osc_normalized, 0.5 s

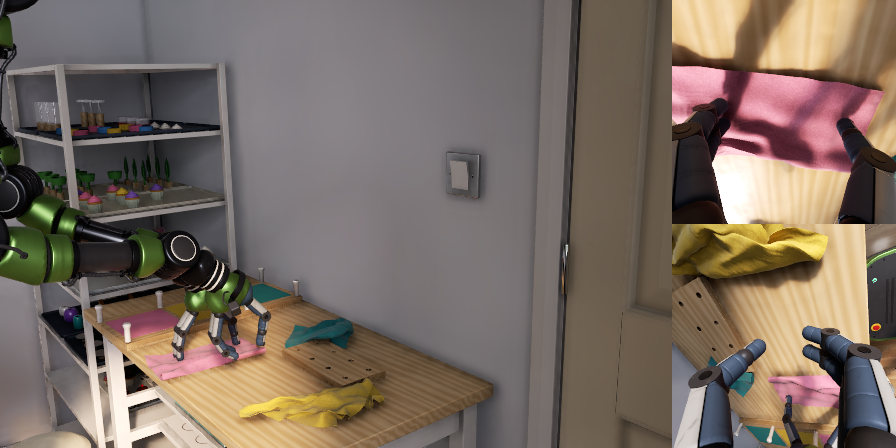R 450 -221 883, 26 -2 -97, -93 26 -25, 40, tips 0 -29 145, 12 28 146, -12 28 146. L 474 4 803, -1 0 -100, 100 -8 -1, 120, tips 0 69 146, 12 -68 147, -12 -68 147. Base. Camera -134 -1303 1383, 59 78 -21, 80 -60 -3

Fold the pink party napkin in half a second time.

[0.000, 0.000, 0.000, 0.000, 0.000, 0.000, 0.37, 0.000, 0.000, 0.000, 0.000, 0.000, 0.000, 0.000, 0.000, 0.000, 0.004, -0.002, -0.039, 0.000, 0.000, 0.000, -0.90, 0.000, 0.000, 0.000, 0.000, 0.000, 0.000, 0.000, 0.000, 0.000, 0.000, 0.000, 0.000]
